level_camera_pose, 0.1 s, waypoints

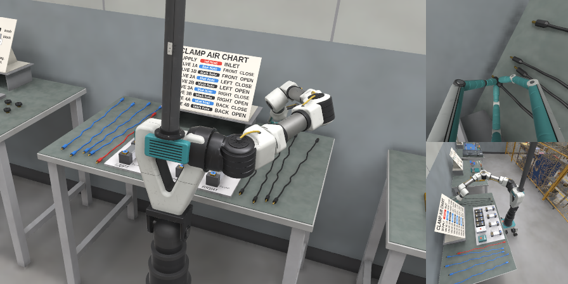R 383 901 1845, 28 70 66, -29 72 -63, 7, tips 0 -7 196, 11 5 198, -10 4 198. Base. Camera 1803, 2 48 87, 100 -5 0
R596725711528570566471572437007t500500500i500500500m500500500 B500500500

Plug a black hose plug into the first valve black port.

R594719707526575561463566435000t500499500i483497494m517498494
